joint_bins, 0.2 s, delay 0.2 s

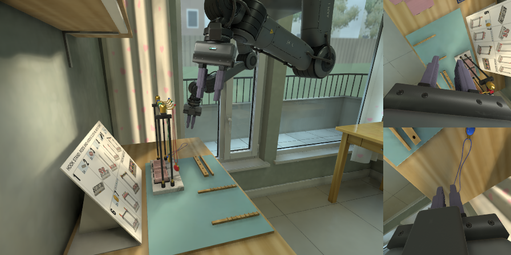R joints -27 11 -16 101 17 -66 -64, 269 -247 160, 15 -12 -98, 91 -37 18, 14. L joints -16 -4 9 133 -1 -107 -134, 342 285 404, 16 0 -99, 81 -57 13, 34. Torso joints 771. Base. Camera 503 761 472, -22 -93 -30, -97 24 -2

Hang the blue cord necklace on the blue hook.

145 118 170 97 88 131 126 37 128 128 128 128 128 128 128 92 128 128 128 128
